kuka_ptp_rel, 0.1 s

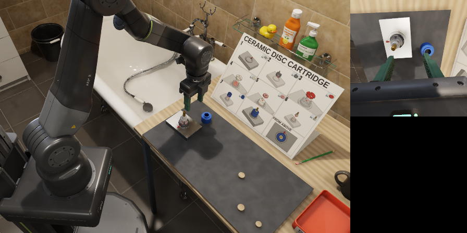R joints -45 39 89 0 53 -93, 450 295 135, -1 -1 -100, 67 74 -1, 58. Torso joints 491. Base. Camera 428 -449 903, -4 66 -75, 100 7 0

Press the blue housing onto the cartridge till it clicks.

PTP_REL {A1 0.51, A2 1.45, A3 -2.50, A4 0.00, A5 1.05, A6 -0.51}
